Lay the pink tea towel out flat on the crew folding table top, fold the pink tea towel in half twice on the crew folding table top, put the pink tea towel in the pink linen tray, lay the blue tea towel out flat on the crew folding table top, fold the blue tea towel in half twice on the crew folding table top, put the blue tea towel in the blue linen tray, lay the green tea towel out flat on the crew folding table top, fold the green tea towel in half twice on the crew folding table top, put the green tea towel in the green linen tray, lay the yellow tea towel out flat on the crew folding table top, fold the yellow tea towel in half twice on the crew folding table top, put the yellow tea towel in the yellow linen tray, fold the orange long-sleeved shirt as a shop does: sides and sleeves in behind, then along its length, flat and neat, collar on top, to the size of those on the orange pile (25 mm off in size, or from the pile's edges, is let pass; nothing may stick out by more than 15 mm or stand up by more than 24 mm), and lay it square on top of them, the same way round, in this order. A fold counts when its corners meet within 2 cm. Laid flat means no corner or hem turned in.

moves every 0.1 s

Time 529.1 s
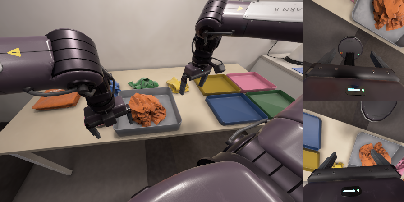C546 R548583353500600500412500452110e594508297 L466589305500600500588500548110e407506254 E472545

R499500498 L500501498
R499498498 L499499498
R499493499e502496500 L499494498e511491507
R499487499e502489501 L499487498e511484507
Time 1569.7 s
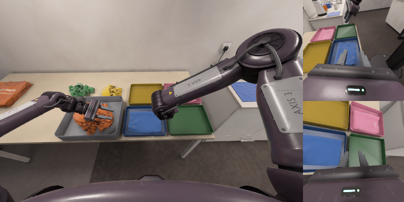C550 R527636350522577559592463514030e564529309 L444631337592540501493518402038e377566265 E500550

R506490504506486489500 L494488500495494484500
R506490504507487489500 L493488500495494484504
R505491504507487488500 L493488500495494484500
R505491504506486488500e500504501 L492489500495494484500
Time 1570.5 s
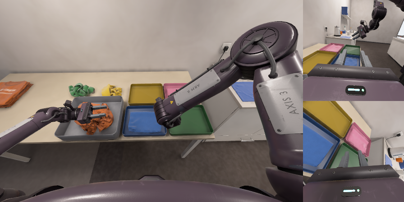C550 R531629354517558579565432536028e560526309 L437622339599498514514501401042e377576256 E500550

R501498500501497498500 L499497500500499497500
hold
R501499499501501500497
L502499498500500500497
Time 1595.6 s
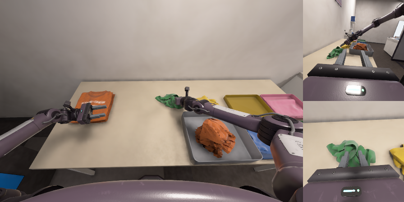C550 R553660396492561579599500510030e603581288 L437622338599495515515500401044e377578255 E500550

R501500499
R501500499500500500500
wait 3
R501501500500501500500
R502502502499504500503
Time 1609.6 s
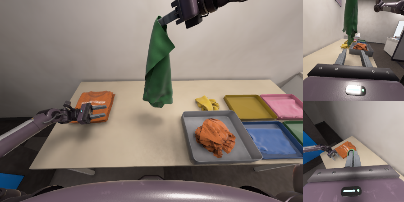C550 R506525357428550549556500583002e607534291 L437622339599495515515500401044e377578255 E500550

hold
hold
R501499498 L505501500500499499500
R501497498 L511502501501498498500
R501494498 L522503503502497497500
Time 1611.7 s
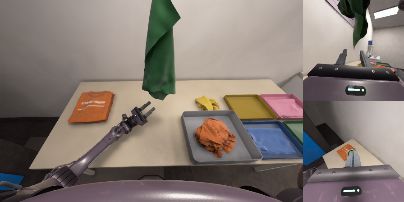C550 R506504357428550548556500583002e600519290 L503628354575452546552501415041e421619256 E500550

R499497499e497493498 L512502503501497498500
L505501501500498499496
hold
L499501498500500500500
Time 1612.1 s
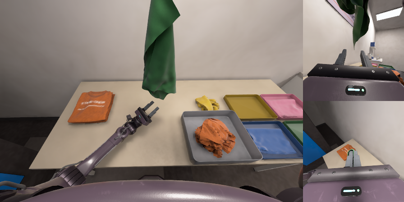C550 R506503357428550549556500583002e600518289 L507628354572450548555500417044e425620256 E500550

L499500499500500500506
hold
hold
hold
hold
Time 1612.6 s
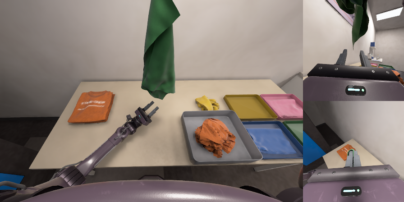C550 R506503357428550549556500583002e600518289 L507628354572450548555500417040e425620256 E500550

hold
R498500498 L498502500
L497503500
R498501498
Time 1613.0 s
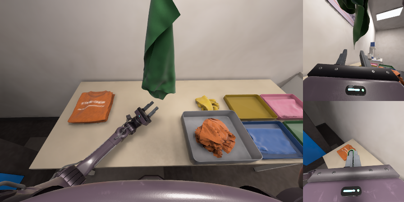C550 R506503357428550549556500583002e600518289 L506629355572450548555500417040e425620256 E500550

hold
L500500499
hold
hold
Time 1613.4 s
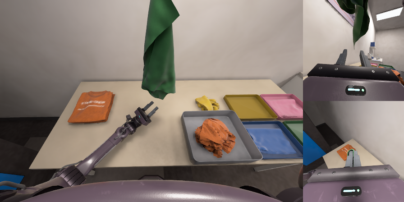C550 R505503357428550549556500583002e600518289 L506629355572450548555500417040e425620256 E500550

hold
hold
hold
hold
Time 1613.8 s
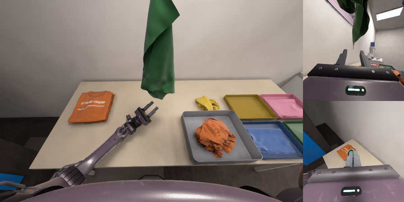C550 R505503357428550549556500583002e600518289 L506629355572450548555500417040e425620256 E500550

hold
hold
hold
hold
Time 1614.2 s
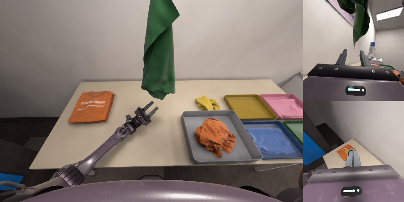C550 R505503357428550549556500583002e600518289 L506629355572450548555500417040e425620256 E500550

hold
L501500500
L503499501501500500497
L508496503501500500507
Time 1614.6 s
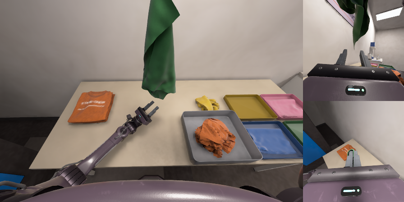C550 R505503357428550549556500583002e600518289 L507628355572450548555500417040e426620257 E500550

L513493506500500500505
L516492508
L516492508
L514493507
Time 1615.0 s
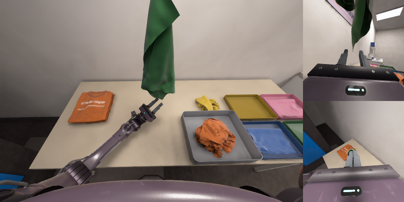C550 R505503357428550549556500583002e600518289 L514625359572450548555500416035e430620260 E500550

L511493506
L509493505
L507494504
L506495504
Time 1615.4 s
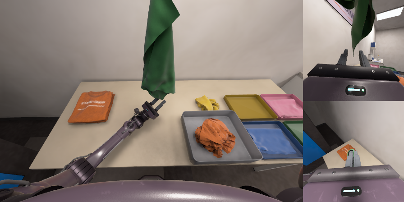C550 R505503357428550549556500583002e600518289 L518622361572450548555500417035e432620263 E500550

L506496504500500500503
L505497503
L503499501
hold
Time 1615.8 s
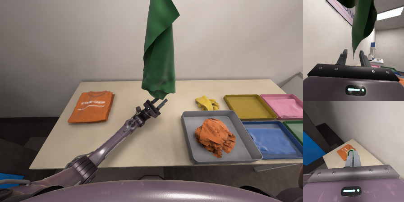C550 R505503357428550549556500583002e600518289 L520620363572450548555500416038e434619264 E500550

L499500499500500500496
hold
hold
L499500499500500500506
hold
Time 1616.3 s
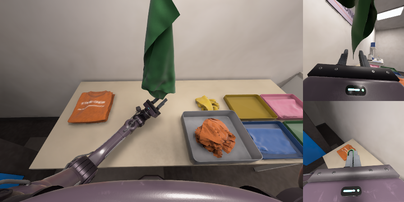C550 R505503357428550549556500583002e600518289 L520620363572450548555500416034e434619264 E500550

hold
hold
L500501498500500500491
hold
hold
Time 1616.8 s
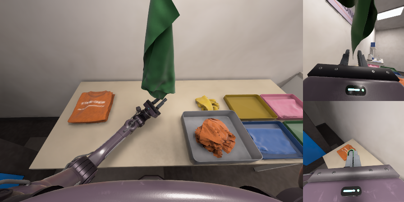C550 R505503357428550549556500583002e600518289 L520620363573451548555500416025e434620264 E500550

L499500499
L499500499500500500492
hold
hold
hold
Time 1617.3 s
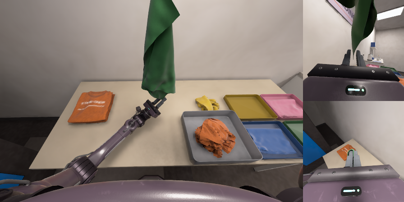C550 R505503357428550549556500583002e600518289 L520620363573451548555500416017e434620264 E500550

L499501499501500499492
hold
L500500499500500500500
hold
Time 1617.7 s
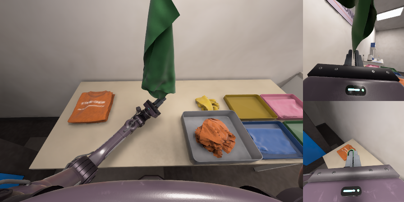C550 R505503357428550549556500583002e600518289 L520620363572450548555500417008e434620264 E500550

L499500499500500500492
hold
hold
hold
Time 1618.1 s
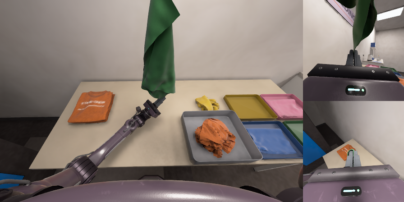C550 R505503357428550549556500583002e600518289 L520620363572450548555500416002e434620264 E500550

hold
hold
hold
hold
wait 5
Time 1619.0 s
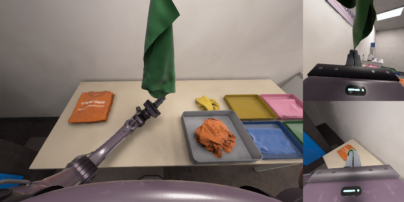C550 R505503357428550549556500583002e600518289 L520620363572450548555500417002e434620264 E500550

R501502498 L494501499500500502500
R504505497 L487501499499500504500
R507509497501499501500 L476501499498500506500
R509512497 L467501498498500509500
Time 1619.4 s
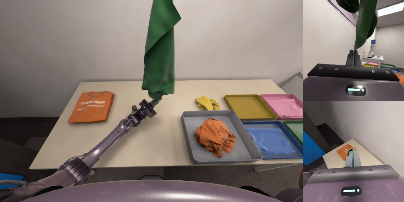C550 R508506357427549548556500583002e602520288 L513621363576457549555502417002e428619262 E500550

R512514497501499501500 L460500498498500511500
R513515496501498501500 L457498499498501512500
R513515496500498501500 L457498500498501512500
R513515496500499502500 L457498501497500512500
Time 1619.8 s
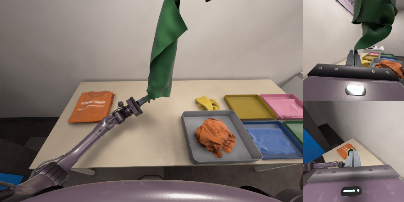C550 R513511356426548547554500584002e609526286 L497620363582471550554508416002e411614258 E500550

R514515496501499502500 L457499499497500512500
R514516496 L457499497498500512500e464475495
R512518495501499501500 L458498498498500513500
R511521495501498501500 L458495499497500513500
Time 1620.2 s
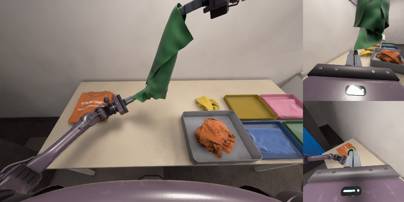C550 R519518355424545547553500585002e615533281 L478619363585489551552515416002e395604255 E500550

R511524497501498502500 L459492499497500513500
R510525497 L461490499497500514500
R511526497501499501500 L460489500497500514500
R512527497501498502500 L458489499497500514500
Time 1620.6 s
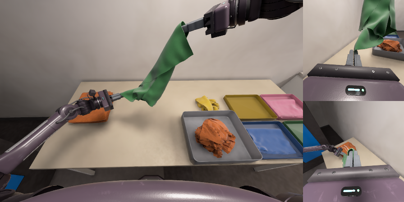C550 R525530354422543546551500586002e621541275 L458615363585512551548521415002e383591252 E500550

R510528497 L458489497497500514500
R508530497501499502500 L461487496497501514500
R506534496501499502500 L462484497497501515500
R504537497501499501500 L463483497497500515500
